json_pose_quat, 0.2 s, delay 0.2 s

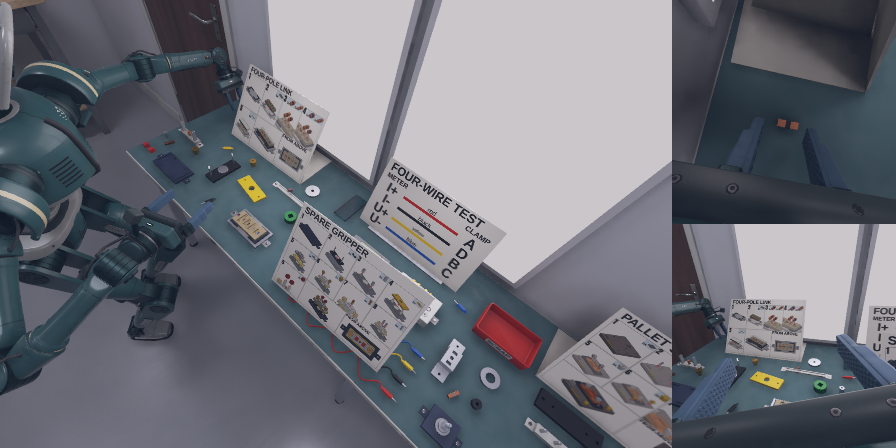R 436 -183 328, 53 84 -7, 84 -52 18, 110. L 478 597 52, 27 -33 -91, -76 -65 1, 44. Base. Camera 671 -707 953, 15 56 -81, 99 -13 9
{"right": {"position": [0.436, -0.183, 0.328], "rotation": [0.273, -0.607, -0.408, -0.625], "gripper": 0.110}, "left": {"position": [0.478, 0.597, 0.052], "rotation": [0.094, 0.887, -0.407, 0.196], "gripper": 0.044}, "base": [0.000, 0.000, 0.000]}

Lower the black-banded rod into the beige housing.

{"left": {"position": [0.480, 0.586, 0.035]}}
